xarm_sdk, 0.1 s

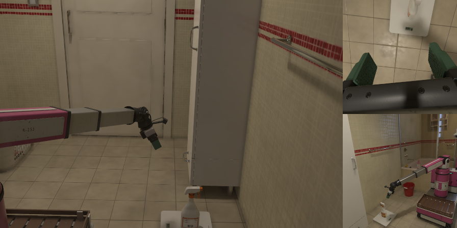R 723 -545 532, 6 -42 -90, -96 -27 6, 94. Camera -891 -599 1302, 94 -2 -35, -1 -100 3
arm.set_servo_cartesian([723.4, -545.4, 531.7, 176.0, -25.0, -72.6])
arm.set_gripper_position(850)

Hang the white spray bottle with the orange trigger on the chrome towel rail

arm.set_servo_cartesian([703.9, -579.1, 491.4, 177.4, -26.9, -78.7])
